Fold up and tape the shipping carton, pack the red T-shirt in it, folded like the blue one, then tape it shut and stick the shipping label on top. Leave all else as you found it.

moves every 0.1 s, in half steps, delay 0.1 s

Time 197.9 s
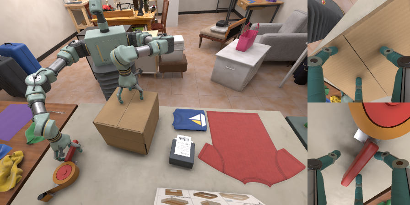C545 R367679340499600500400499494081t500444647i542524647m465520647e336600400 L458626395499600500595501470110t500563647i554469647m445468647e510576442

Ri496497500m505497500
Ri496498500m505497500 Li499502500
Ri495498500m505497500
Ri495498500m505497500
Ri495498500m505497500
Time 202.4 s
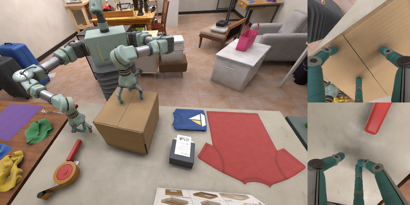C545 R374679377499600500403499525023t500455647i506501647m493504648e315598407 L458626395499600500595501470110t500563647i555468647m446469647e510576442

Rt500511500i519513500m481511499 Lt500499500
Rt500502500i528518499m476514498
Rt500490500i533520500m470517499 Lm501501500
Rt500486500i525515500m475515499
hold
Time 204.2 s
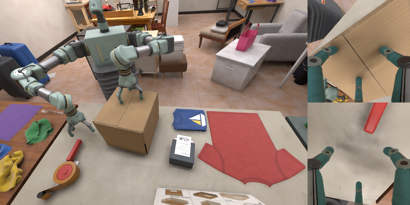C545 R374674377499600500403499525136t500424647i566538647m434538647e314595407 L458626395499600500596501470110t500563647i555468647m446469647e510576442

R501452498500480500500t500495499m497502500
R501456496500470500500t500497499 Li502500500
R501462491500462500500
R501462484500458500500 Lm499500500
R500466478500456500500
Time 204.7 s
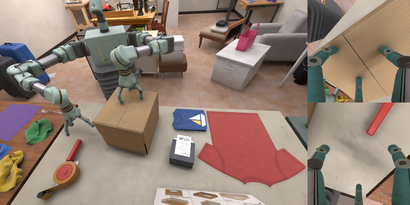C545 R373664375499600500400499503142t500418646i571541646m429541647e314588408 L458626395499600500596501470110t500563647i555468647m446469647e510576442

R501468474500454500500
R499474473500454500500
R501476470500454500500 Lm499499500
R501480467500454500500
R502482465500454500500
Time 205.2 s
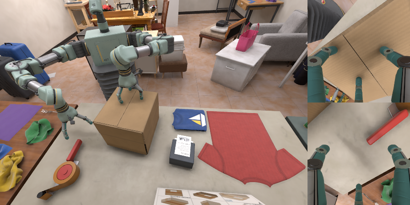C545 R373658369499600500405499469142t500418646i571541646m429541647e316584407 L458626395499600500596501470110t500563647i555468647m446469647e510576442

R499486466500454500500 Lt500501501
R498488467500454500500 Lm499499499
R498492467500454500500
R500494468500454500500 Lt500502500i501500500
R501498467500456500500 L505514503m499499500
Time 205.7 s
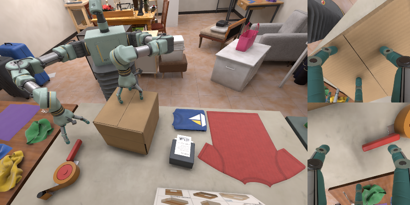C545 R372657362500600500419500441142t500418646i571541646m429541647e320582405 L458626395500600500596500470111t500563647i555468647m445468646e510576442

R501498467500456500500 L505512503
R498498467500456500500
R498498467500454500500
R498496467500456500500 Lm499499501
R498496467500460500500 Lt500501499
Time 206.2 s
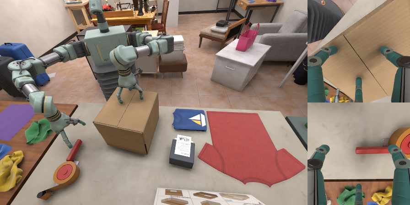C545 R371657354500600501443500418142t500418646i571541646m429541647e324582404 L458626395500600500595500470111t500563647i555468646m445468646e510576442

R499496470500464500500
R501498474500468500500
R499498480498474499500
R500498486498480499500
R500498490500486500500
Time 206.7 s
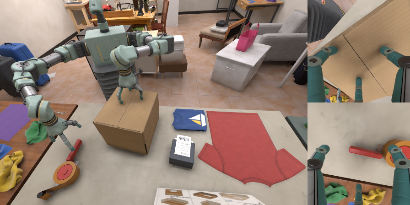C545 R371657347500600500466501406142t500418646i571541646m429541647e329583402 L458626395499600500595501470111t500563646i555468646m445468647e510576442

R502498494500492500500
Lt500501501
hold
R502496501
hold
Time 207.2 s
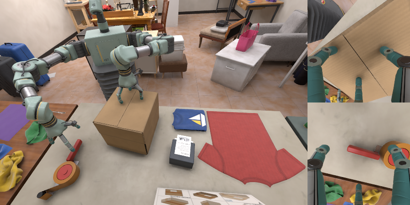C545 R371657346501600501469501405142t500418646i571541646m429541647e330583401 L458626395499600500595501470111t500563647i555468646m445468647e510576442

Li501500500
hold
R502498504499498502500 Li501500500
R503502507 Li501500500
R502504508 Li500500501
R502508508500498500500 Li500500501
R502508511 Li500500501
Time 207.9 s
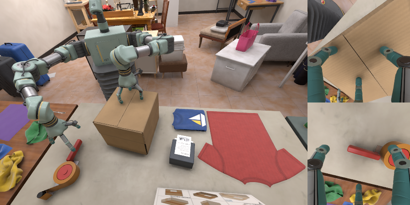C545 R371658347500600500470500405142t500418646i571541646m429541647e330583401 L458626395499600500595501470111t500563647i555468647m445468647e510576442

R502510511500496500500 Li500501500
R502510511500496500500 Li500500499
R503510509 Lm500500499
R503510509500498500500
R503510509500498500500 Lt500501500i500500501
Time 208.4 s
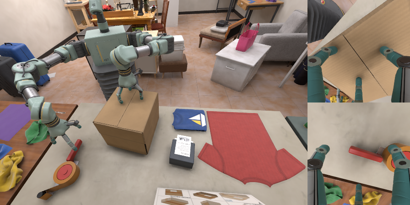C545 R371660348500600500472500404142t500418646i571541646m429541647e329584402 L458626395499600500595501470111t500564647i555468646m445468646e510576442

R502512508500496500500 Lt500501499
R503510507 Lm500500501
R503510507
R503510507500498500500
R502510508
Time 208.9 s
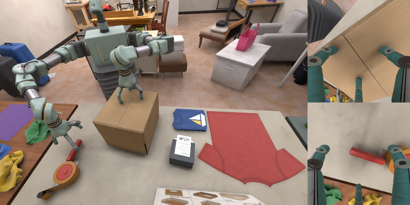C545 R371663350500600500474500403142t500418646i571541646m429541647e328586402 L458626395499600500595501470111t500564646i555468647m445468646e510576442

R503512507499496502500 Lt500501501
R503512507
R503512507 Lt500500501
R503512507500498500500
R501512506
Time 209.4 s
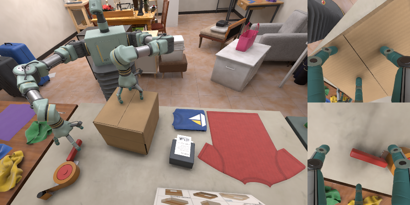C545 R371666351500600500476500403142t500418646i571541646m429541647e328587402 L458626395499600500595501470111t500564647i555468647m445468646e510576442

R501512506500498500500 Lm501499501
R501510506500498500500
R501510506
R502510504500498500500 Li499500500
R502512504
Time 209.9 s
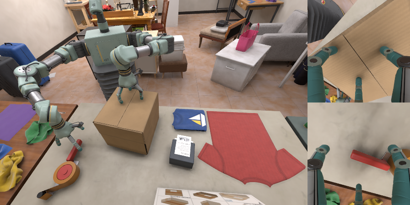C545 R371669351500600500477500403142t500418646i571541646m429541647e328589402 L458626395499600500595501470111t500563647i555468647m445468647e510576442

R502512504
R502512504
R502512504498498499500
R502512504 Lm501500500
R501512506
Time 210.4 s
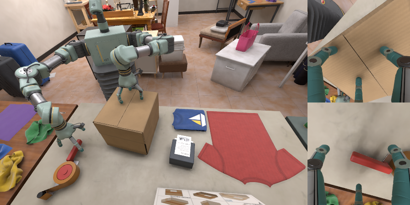C545 R371672352500600500479500402142t500418646i571541646m429541647e328591402 L458626395499600500595501470111t500564647i555468646m445468647e510576442

R501512506
R502512504
R501512503
R501510503
R501510503
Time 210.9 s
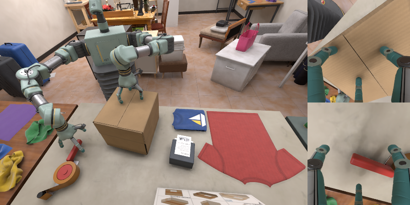C545 R371675352500600500479500402142t500418646i571541646m429541647e328593402 L458626395499600500595501470111t500564647i555468646m445468647e510576442

R502510504 Li499500501
R502512504
R502512504 Lm501500500
R501512503
R501510503 Lt500500499
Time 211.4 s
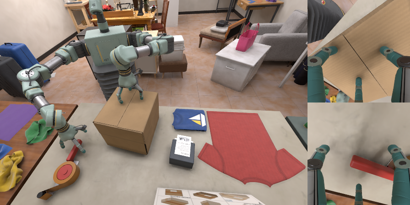C545 R371678352500600500479500402142t500418646i571541646m429541647e328594402 L458626395499600500595501470111t500564647i555468647m445468647e510576442

hold
hold
hold
Ri497499499m501499499
Ri492495502m507496502 Lt500500501i499501500
Ri482490505m518490505
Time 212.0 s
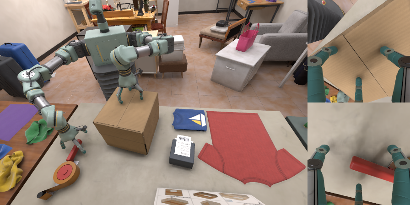C545 R371679352500600500479500402142t500418646i569540646m430540647e328595402 L458626395499600500595501470111t500564646i555468647m445468646e510576442

Ri482490505m518490505
Ri482490503m518490503
R502498501i482490502m518489502
Ri482490500m518489500 Lm502500501
Ri484491500m517490500 Lt500499501i498501501
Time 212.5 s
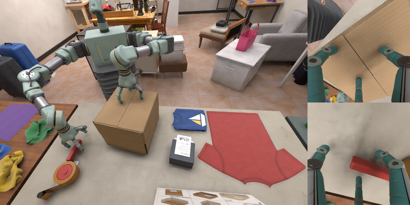C545 R371679352500600500479500402107t500418646i544526652m456526652e328595402 L458626395499600500595501470111t500564646i555468646m445468646e510576442

Ri485491499m516491499
Ri487492499m514492499
Ri487492498m513492498
Ri488493498m513492497
Ri488493498m513493497
